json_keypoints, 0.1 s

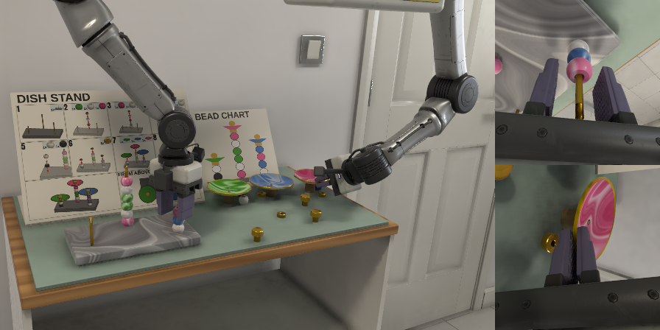R 149 -58 873, 85 16 -50, 49 9 87, 4. L 23 405 904, 0 0 -100, -86 -51 0, 40. Base. Camera -898 745 1304, 84 -46 -29, -46 -88 5
{"right": {"points": [46.6, -76.8, 933.2, 142.9, -59.0, 862.8, 154.8, -56.8, 883.8]}, "left": {"points": [23.4, 405.3, 1023.9, -2.6, 389.7, 904.0, 49.1, 420.2, 903.8]}, "base": [0.0, 0.0, 0.000]}

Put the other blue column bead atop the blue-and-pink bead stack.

{"right": {"points": [43.8, -83.9, 943.5, 141.4, -67.1, 875.0, 151.2, -65.4, 892.3]}, "left": {"points": [24.3, 405.7, 1046.2, -1.7, 390.2, 926.3, 50.0, 420.8, 926.2]}, "base": [0.0, -0.2, 0.000]}
